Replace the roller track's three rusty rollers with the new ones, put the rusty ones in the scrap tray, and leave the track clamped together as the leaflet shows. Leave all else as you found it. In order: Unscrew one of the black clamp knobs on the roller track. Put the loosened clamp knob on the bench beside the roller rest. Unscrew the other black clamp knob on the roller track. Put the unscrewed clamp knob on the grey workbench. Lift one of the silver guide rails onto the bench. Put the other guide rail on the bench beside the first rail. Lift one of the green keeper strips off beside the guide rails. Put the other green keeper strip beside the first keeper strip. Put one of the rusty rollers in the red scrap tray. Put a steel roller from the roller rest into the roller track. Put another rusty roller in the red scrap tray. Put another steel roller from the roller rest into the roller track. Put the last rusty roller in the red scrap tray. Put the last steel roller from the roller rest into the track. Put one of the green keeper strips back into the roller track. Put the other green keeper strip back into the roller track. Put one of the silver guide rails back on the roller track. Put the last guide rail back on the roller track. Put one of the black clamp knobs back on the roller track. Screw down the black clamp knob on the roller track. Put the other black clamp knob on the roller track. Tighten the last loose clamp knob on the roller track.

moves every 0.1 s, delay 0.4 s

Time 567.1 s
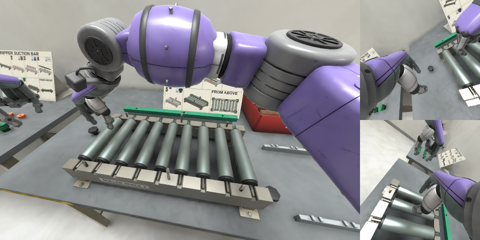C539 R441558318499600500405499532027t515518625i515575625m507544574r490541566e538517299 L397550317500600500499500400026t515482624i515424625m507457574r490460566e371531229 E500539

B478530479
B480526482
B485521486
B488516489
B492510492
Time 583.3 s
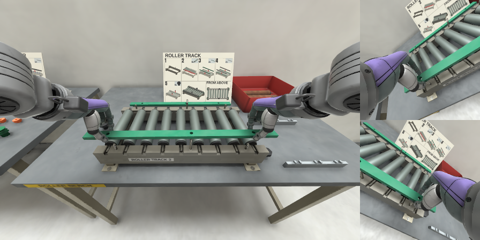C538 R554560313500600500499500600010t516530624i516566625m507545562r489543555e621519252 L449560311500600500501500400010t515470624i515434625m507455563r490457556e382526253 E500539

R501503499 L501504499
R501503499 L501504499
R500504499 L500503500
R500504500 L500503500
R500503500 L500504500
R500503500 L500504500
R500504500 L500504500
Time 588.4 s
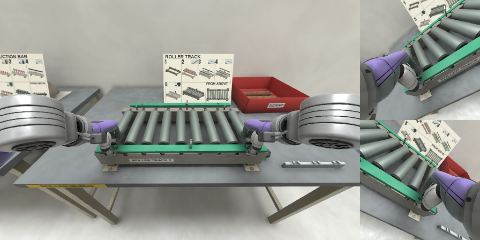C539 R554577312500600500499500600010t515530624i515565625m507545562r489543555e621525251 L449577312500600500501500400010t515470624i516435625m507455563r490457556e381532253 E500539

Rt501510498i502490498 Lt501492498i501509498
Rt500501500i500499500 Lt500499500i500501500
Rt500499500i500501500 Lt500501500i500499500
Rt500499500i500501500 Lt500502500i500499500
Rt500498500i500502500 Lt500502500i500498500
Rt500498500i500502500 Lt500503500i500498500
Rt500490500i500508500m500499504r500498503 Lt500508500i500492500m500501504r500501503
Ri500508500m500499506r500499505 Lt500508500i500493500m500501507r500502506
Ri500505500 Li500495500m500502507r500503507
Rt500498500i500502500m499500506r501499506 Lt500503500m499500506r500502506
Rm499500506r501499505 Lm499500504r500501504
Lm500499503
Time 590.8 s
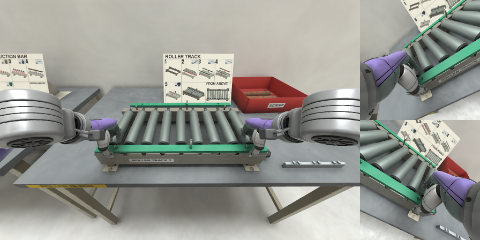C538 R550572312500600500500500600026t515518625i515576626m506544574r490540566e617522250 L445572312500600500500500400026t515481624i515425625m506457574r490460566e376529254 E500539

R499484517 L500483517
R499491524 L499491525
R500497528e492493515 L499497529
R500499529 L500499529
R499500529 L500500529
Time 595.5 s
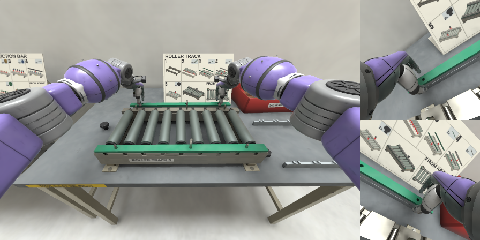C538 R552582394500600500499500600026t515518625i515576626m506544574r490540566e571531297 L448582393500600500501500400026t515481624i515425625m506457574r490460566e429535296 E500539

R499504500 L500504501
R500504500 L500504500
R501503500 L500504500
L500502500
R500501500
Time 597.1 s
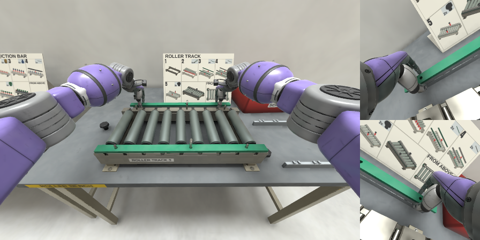C538 R552586394500600500499500600016t515526625i515570626m506544574r490540566e570533297 L448586393500600500501500400019t515477624i516429625m506457574r490460566e430537296 E500539

Rt501517494i502483494m500500497r500500497 Lt500496500i500505500
Rt502518494 Lt500501500i500501500
Rm500500497r500500497 Lt501495499i501506498r500500499
Rm500500497r500500497 Lt501488497i502513496m500500497r500500497
Rm500500497 Lt502483495i503516495
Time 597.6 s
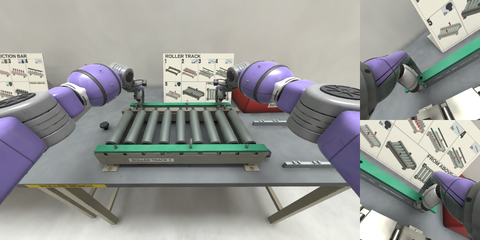C538 R552586394500600500499500600011t515529625i515566625m506544574r490540566e570533297 L448586393500600500501500400013t515473624i515434625m506457574r490460566e430537296 E500539

Rm500500497r500500497 Li502515495m500500497r500500497
Lt501483495i502515495m500500497r500500497
Ri503483495m500500497r500501497 Lm500500497
Li502516495m500500497r500500497
Rt501516495m500500497r500501498 Lm500500497r500499497
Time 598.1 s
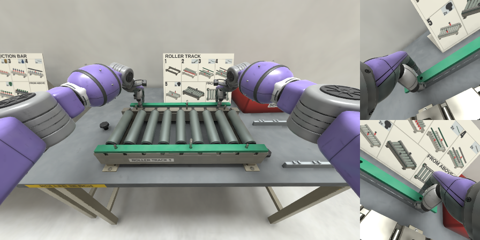C538 R552586394500600500499500600009t515531624i515566625m506544568r490540561e570533297 L448586393500600500501500400010t515472624i516436625m506457571r490460563e430537296 E500539

hold
Lt502484495m500500497r500499497
Rm500501499r500501499
hold
R500499500 L500499500m500499498r500499499
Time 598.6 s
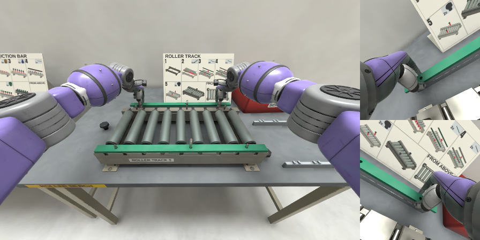C538 R552586394500600500499500600009t515531624i515566625m506544564r490541557e570533297 L448586393500600500501500400010t515472624i515436625m506457567r490459559e430537296 E500539

R500497500 L500497500
R500495500 L500495500
R500494500 L500494500
R500494500 L500494500
R500493500 L500494500
R500493500 L500494499
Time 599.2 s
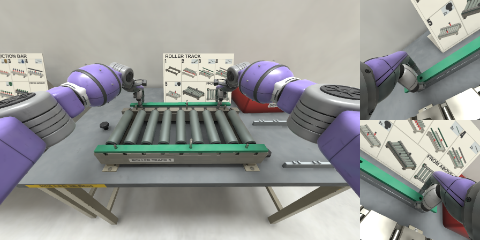C538 R552585394500600500499500600010t515531624i515566625m506545563r490542556e570533297 L448585393500600500501500400011t515471624i515436625m506456563r490458556e430536296 E500539

R500494500 L500494499
R500495499 L500494500
R500494499 L500494500
R500495500 L500495500
hold
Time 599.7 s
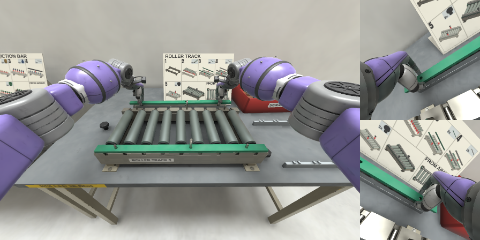C538 R552582394500600500499500600010t515531624i515566625m506545563r490542556e570531297 L448582393500600500501500400011t515471624i515436625m506456563r490458556e429535296 E500539

hold
L500500500
hold
R500499500 L500499500
R500497500 L500497500
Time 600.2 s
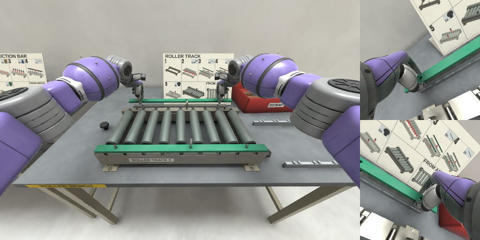C539 R550582391500600500500500600010t515531624i515566625m506545563r490542556e567533294 L445582391500600500500500400011t515471624i515436625m506456563r490458556e426537294 E500539

R500494500 L500495500
R500492500 L500492500
R500489500 L500489500
R500487500 L500486500
R500485499e500489499 L500484500
R500482498 L501482499
R501479496 L501480496
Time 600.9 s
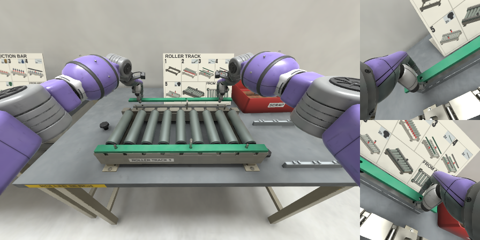C538 R552577394500600500499500600010t515531624i515566625m506545563r490542556e570529297 L448578393500600500501500400011t515471624i515436625m506456563r490458556e430533296 E500539

R500481493 L500480493
R500482490 L499483490
R500484487 L499484487
R501486485 L500485485
R501488484 L500487484
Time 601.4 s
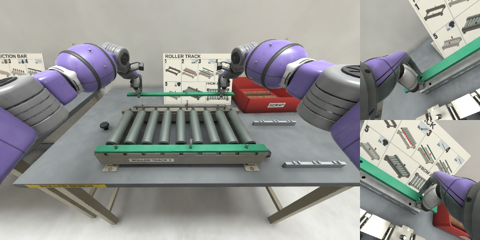C538 R553569393500600500499500600010t515531624i515566625m506545563r490542556e571524297 L448569392500600500501500400011t515471624i515436625m506456563r490458556e429529296 E500539

R500490482 L500490482
R500494480 L500493480e480495490
R500497480e519494488 L500497480
R500499479 L500499479
R500499481 L500500481
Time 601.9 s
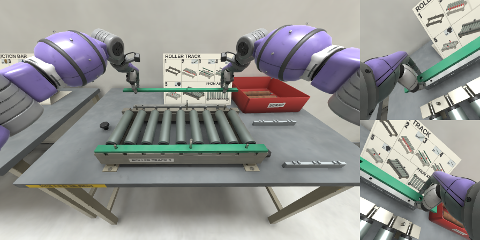C538 R553560386500600500499500600010t515531624i515566625m506545563r490542556e581519292 L448560385500600501501501400011t515471624i515436625m506456563r490458556e420526292 E500539

R500502483 L500501484
R500504488 L500504488
R500506493 L500507492
R500507496 L500507496
R500506498 L500506499
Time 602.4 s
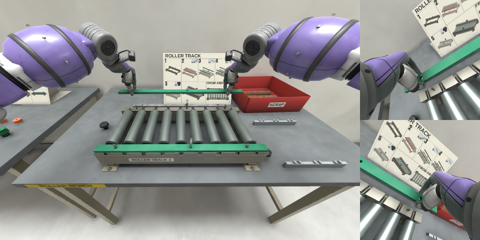C538 R553558375500600500499500600010t515531624i515566625m506545563r490542556e592516286 L448558374500600501501501400011t515471624i515436625m506456563r490458556e410525286 E500539

hold
R500501500
L500500500
hold
hold
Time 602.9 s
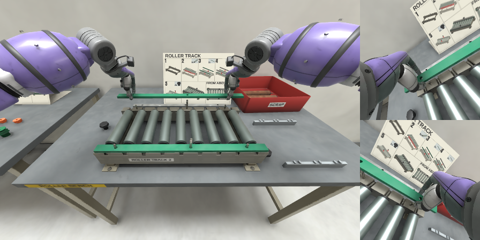C538 R553561371500600500499500600010t515531624i515566625m506545563r490542556e595517284 L448561370500600500501500400011t515471624i515436625m506456563r490458556e406526284 E500539

hold
R500501500 L500501500
R500502500 L500502500
R500503500 L500503500
R500504500 L500504500
R500504500 L500504500
R500504500 L500504500
R500503500 L500504500
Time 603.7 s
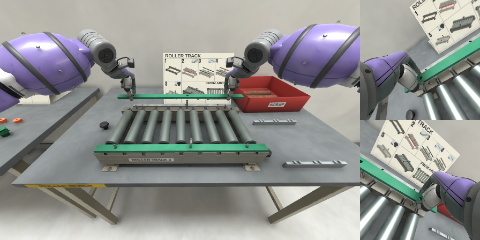C538 R553562371500600500499500600010t515531624i515566625m506545563r490542556e595518284 L448562370500600500501500400011t515471624i515436625m506456563r490458556e406527284 E500539

R500503500 L500504500
R500504500 L500504500
R500504500 L500504500
R500504500 L500504500
R500504500 L500503500
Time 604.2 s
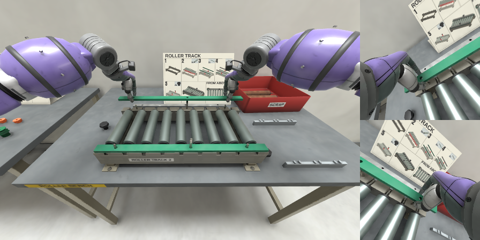C538 R553564371500600500499500600010t515531624i515566625m506545563r490542556e595519284 L448564370500600500501500400011t515471624i515436625m506456563r490458556e406528284 E500539

R500504500 L500503500
R500503500 L500504500
R500503500 L500504500
R500504500 L500504500
R500504500 L500504499
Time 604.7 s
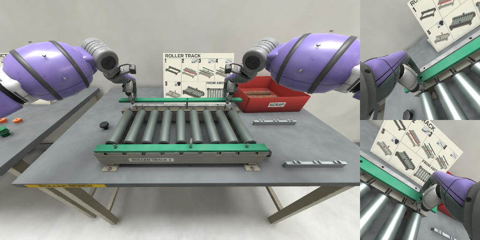C538 R553566371500600500499500600010t515531624i515566625m506545563r490542556e595520284 L448566370500600500501500400011t515471624i515436625m506456563r490458556e406529284 E500539

R500503500 L500504499
R500503500t502516495r500501500 L499503500
R500504500 L499503500
R500504500 L500504500
R500504500 L500504500
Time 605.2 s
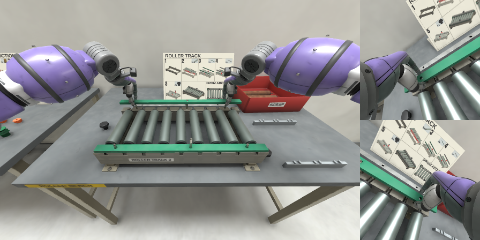C538 R553568371500600500499500600010t515531624i515566625m506545563r490542556e595521284 L448568370500600500501500400011t515471624i515436625m506456563r490458556e406530284 E500539

R500504500 L500504500
R500504500 L500504500
R500504500 L500503500
R500504500 L500504500
R500504500 L500504500
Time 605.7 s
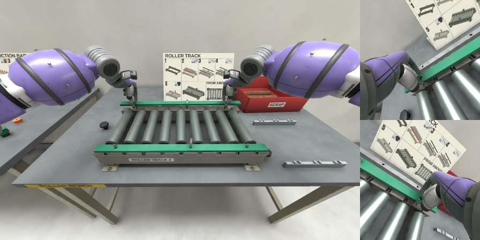C538 R553570372500600500499500600010t515530624i515566625m506545563r490543556e595522284 L448571370500600500501500400011t515471624i515436625m506456563r490458556e406531284 E500539

R500503499 L500504500
R500503499 L500503500
R500503500 L500503500
R500504500 L500503500
R500504500 L500504500
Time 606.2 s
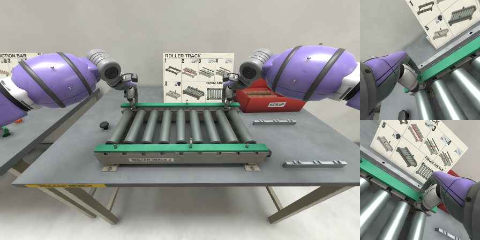C539 R550575368500600500500500600010t515530624i515566625m506545563r490543556e592526281 L445575368500600500500500400011t515471624i515436625m506456563r490458556e402535282 E500539

R500504500 L500504500
R500503500 L500504500
R500503500 L500504500
R500504500 L500504500
R500504500 L500503500
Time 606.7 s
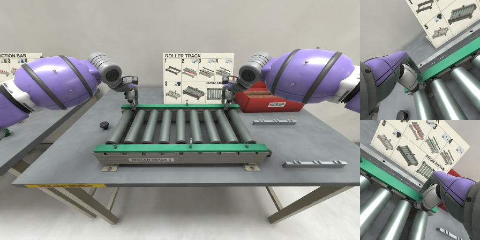C538 R553575371500600500499500600010t515530624i515566625m506545563r490543556e596524284 L448575370500600500501500400011t515471624i515436625m506456563r490458556e406533283 E500539

R500504500 L500504499
R500504500 L500504499t501484496m500499500r500499500
R500500500 L500500500
hold
hold
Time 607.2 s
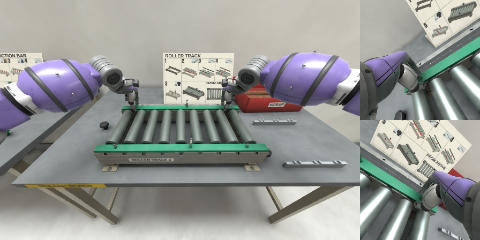C538 R553577371500600500499500600010t515530624i515566625m506545563r490543556e596525285 L448577370500600500501500400011t515471624i515436625m506456563r490458556e406534283 E500539

R500500500
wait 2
Rt501511497i501489497 Lt501490497i502511497
Rt500502499i500497499 Lt500498499i500503499
Rt500499500i500501500 Lt500501500i500499500
Rt500499500i500502500 Lt500501500i500498500
Rt500499500i500502500 Lt500502500i500498500
Rt500498500i500502500 Lt500502500i500498500
Rt500491500i500506500m500499503r500499502 Lt500507500i500493500m500501503r500501502
Rt500490500i500507500m500499507r500498506 Lt500508500i500490500m500502507r500501505
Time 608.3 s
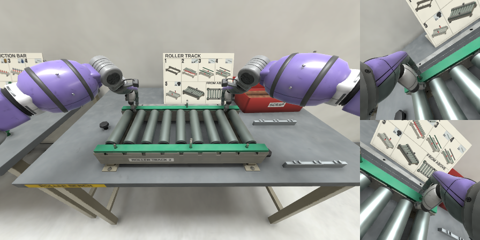C538 R553577371500600500499500600013t515529624i515567625m506545563r490543556e596525285 L448577370500600500501500400013t515473624i515434625m506455563r490457556e405534283 E500539

Rt500492500i500505500m500498507r500497507 Lm500502507r500501505
Rm500499507r500498506 Li500497500m500501507r500501505
Rt500499500m500500505r500499504 Lm500500505r500501505
Rr500500503 Lr500501504
Lr500501503
hold
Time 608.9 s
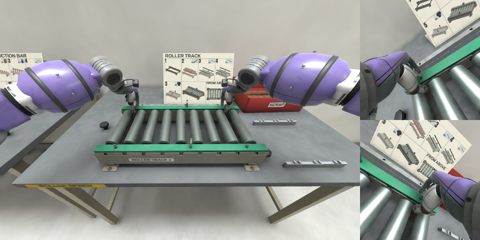C538 R553577371500600500499500600025t515519624i515575625m506543570r490541562e596525285 L448577370500600500501500400026t514481624i515424625m506457570r490458561e405534283 E500539

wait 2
R500498500m500500501 L500498500
R500496500 L500496500m500500501
R500493500 L500493500
R500491500 L500491500
R501488500 L500488500
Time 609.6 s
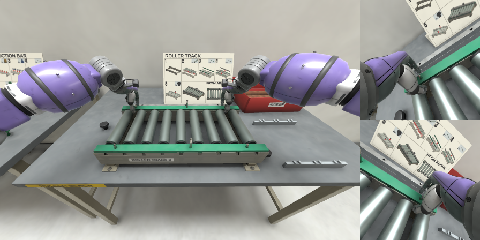C538 R553577371500600500499500600026t515518624i515575625m506543574r490540566e596525285 L448577370500600500501500400027t514482624i515424625m506457574r490460566e405534283 E500539

R501485501 L500486500
R500483505 L501483504
R499483510 L501483509
R500489515 L500489515
R501496520 L499495520
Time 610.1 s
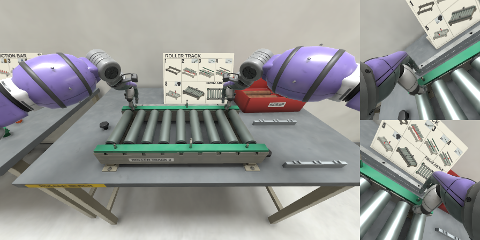C538 R553572371500600500499500600026t515518624i515575625m506543574r490540566e596523284 L448572370500600500501500400027t514482624i515424625m506457575r490460566e406533284 E500539

R500500522 L500499522
R500500522 L500500522
R500500522 L500500522
R500501522 L501499522
R500502522 L501501521
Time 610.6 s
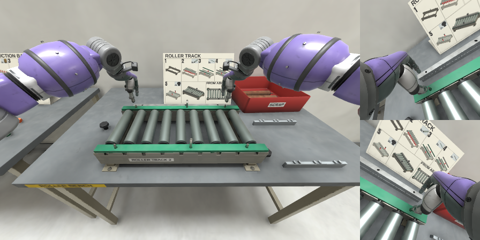C538 R553566379500600499499501600026t515518624i515575625m506543574r490540566e590522288 L448566378500600500501500400027t514482624i515424625m506457575r490460566e411530287 E500539

R500504521 L500505520
R500511516 L500512515
R500517510 L500517509
R500520505 L499520505
R500521501 L499520502
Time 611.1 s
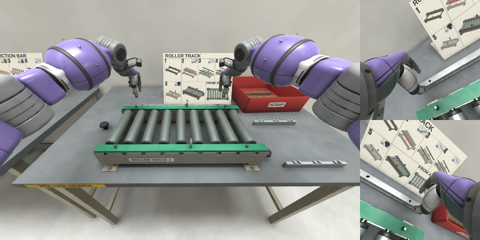C539 R551569388500600499500501600026t515518624i515575625m506543574r490540566e573526291 L446569388500600500500500400027t514482624i515424625m506457575r490460566e421531292 E500539

R500519500 L500520500
R500517500 L500516499
R500513500e501503500 L500514499e498503499
R500511500 L500511500
R501507500 L500507500
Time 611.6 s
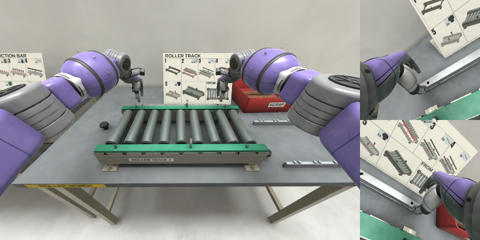C538 R553576395500600500499500600026t515518624i515575625m506543574r490540566e569529298 L448576393500600500501500400027t514482624i515424625m506457575r490460566e431533296 E500539

R500505500 L500505500
R500502500
hold
hold
hold
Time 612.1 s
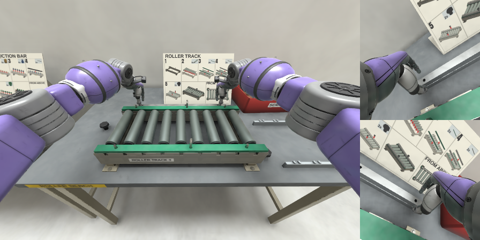C538 R553583395500600500499500600026t515518624i515575625m506543574r490540566e569532298 L448582393500600500501500400027t514482624i515424625m506457575r490460566e430536296 E500539

hold
R500501500 L500502500
R500503500 L501504500
R500504500 L501505500
R500505500 L500505500
R500505500 L499505500
R500505500 L500505500
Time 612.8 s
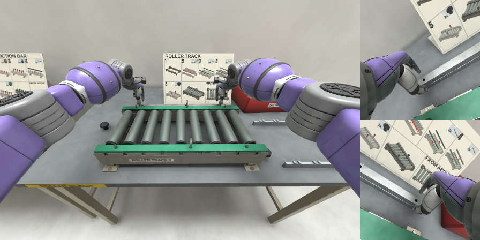C538 R553583395500600500499500600026t515518624i515575625m506543574r490540566e569532298 L448583393500600500501500400027t514482624i515424625m506457575r490460566e430536296 E500539

R500505499 L500505500
R500505499 L500505501
R501505500 L500505501
R500505500 L501505500
R500505500 L500506500
